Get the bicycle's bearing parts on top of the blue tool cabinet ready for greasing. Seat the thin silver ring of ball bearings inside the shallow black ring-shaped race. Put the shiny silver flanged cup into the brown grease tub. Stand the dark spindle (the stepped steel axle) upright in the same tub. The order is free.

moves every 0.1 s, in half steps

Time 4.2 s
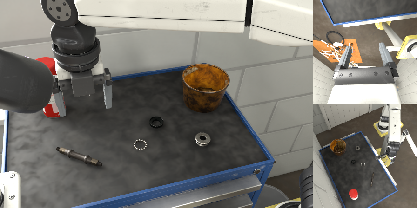C542 R471600352499600500596501529068

hold
R506510510
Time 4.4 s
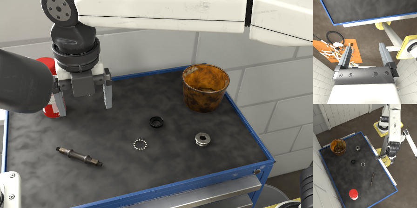C542 R471600352499600500596501529068

R513524526500500500493
R522546543
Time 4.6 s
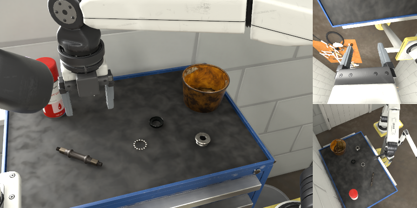C542 R472602354499600500596501529061

R528564555500498500494
R532580561
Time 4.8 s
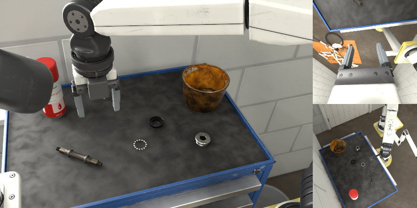C542 R476611362499600500595501530055

R532586563500498500497
R532590563
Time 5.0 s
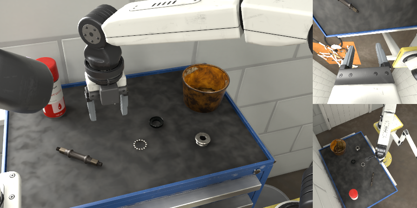C542 R478617366499600500595501530052

R530592559500498500500
R530592557
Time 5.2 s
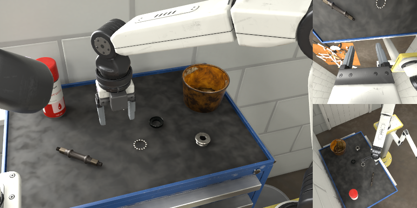C542 R482630374499600499595501531052

R528592555502498500500
R528592555502498500500
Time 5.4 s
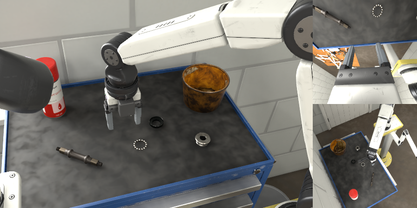C542 R485639380499600500595501532052

R528594555
R526592553500498500500
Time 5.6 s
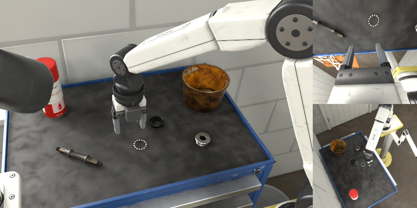C542 R487646384499600500595501532052

R526588549
R522572541
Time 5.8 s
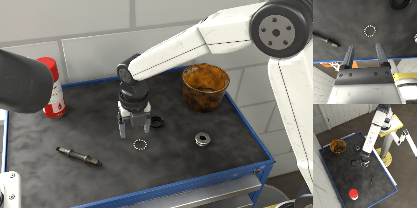C542 R491658391499600500595501533052

R515550531
R509526520
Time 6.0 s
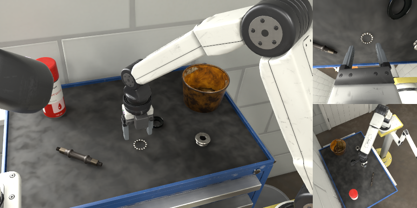C542 R492662394499600500595501533052

hold
R500502502
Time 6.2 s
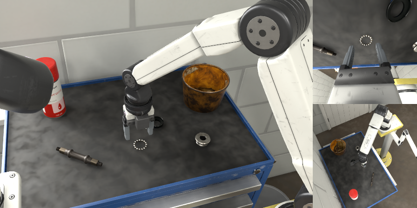C542 R492663394499600500594501533052

hold
hold
R504512498
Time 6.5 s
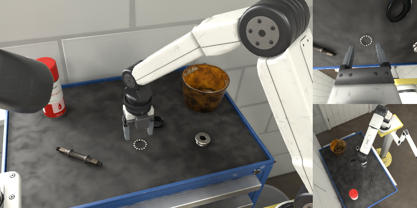C542 R492663394499600500594501533052

R506526496
R506536496
